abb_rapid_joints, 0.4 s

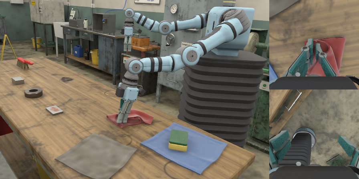R joints 70 0 45 0 -115 0, 553 -212 208, 0 0 -100, 0 -100 0, 120. L joints 51 23 34 11 -77 17, 530 440 32, 17 12 -98, 58 -81 1, 5. Torso joints 420. Camera 462 1321 484, 2 -94 -34, -100 -4 5
T_ROB_R: MoveAbsJ [69.7,0.0,45.4,0.0,-115.1,0.0], vmax, fine, tool0;
T_ROB_R: g_MoveTo 120.0;
T_ROB_L: MoveAbsJ [51.4,23.4,34.4,11.2,-76.7,17.0], vmax, fine, tool0;
T_ROB_L: g_MoveTo 4.5;
Set_torso [419.9];

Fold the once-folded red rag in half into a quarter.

T_ROB_R: MoveAbsJ [69.5,0.0,45.8,0.0,-115.3,0.0], vmax, fine, tool0;
T_ROB_L: MoveAbsJ [47.7,25.3,43.8,14.5,-81.7,17.9], vmax, fine, tool0;
T_ROB_L: g_MoveTo 0.0;
